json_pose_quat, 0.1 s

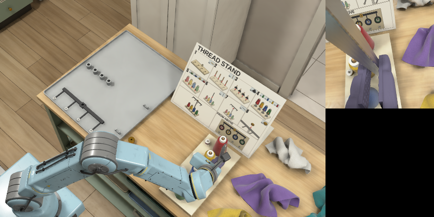R 569 -427 202, 86 1 -50, 1 -100 0, 11. Base. Camera -21 -639 1464, 42 34 -84, 66 -75 2
{"arm": {"position": [0.569, -0.427, 0.202], "rotation": [0.002, -0.867, -0.003, -0.498], "gripper": 0.011}, "base": [0.000, 0.000, 0.000]}

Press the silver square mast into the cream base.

{"arm": {"position": [0.569, -0.428, 0.196], "gripper": 0.000}}
